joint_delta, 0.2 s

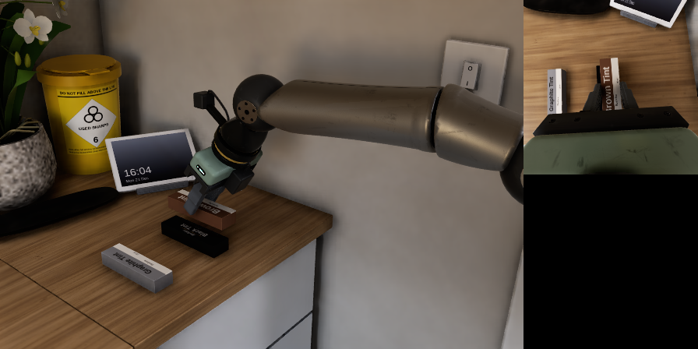R joints -5 39 2 56 -6 52 8, 787 70 70, 55 0 -84, 1 -100 0, 33. Torso joints 338. Camera 178 670 498, 57 -71 -41, -77 -63 1

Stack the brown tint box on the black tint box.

R485503496511494487516494
